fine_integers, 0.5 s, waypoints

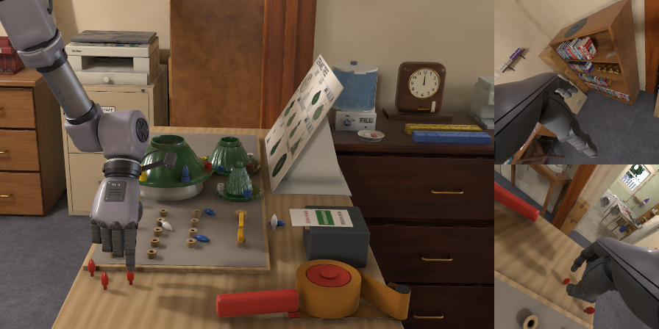R -108 -611 913, 0 0 -100, -87 -50 0, 13, tips 15 27 124, 22 66 126, 5 44 74, -11 40 66, -27 38 59. L 488 386 1467, 0 0 -100, -100 0 0, 96, tips 15 12 123, 26 -105 124, 5 -106 125, -16 -106 122, -40 -102 103. Base. Camera -838 -1246 1439, 82 46 -34, 50 -87 3
-10768,-61062,91303,27196,-15685,77,1302,1488,2674,12409,2214,6583,12563,500,4370,7408,-1131,4017,6589,-2707,3771,5909,48815,38596,146717,-22196,22214,-5,9600,1501,1197,12309,2592,-10543,12444,500,-10619,12530,-1612,-10632,12169,-3972,-10202,10319,0,0,0

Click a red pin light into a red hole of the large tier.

-10845,-60928,88552,27209,-15644,24,1311,1502,2651,12408,2244,6549,12568,500,4371,7418,-1138,4016,6599,-2736,3783,5924,48825,38595,146715,-22196,22213,-7,9600,1501,1197,12309,2592,-10543,12444,500,-10619,12530,-1611,-10632,12169,-3972,-10202,10319,-10,18,-5
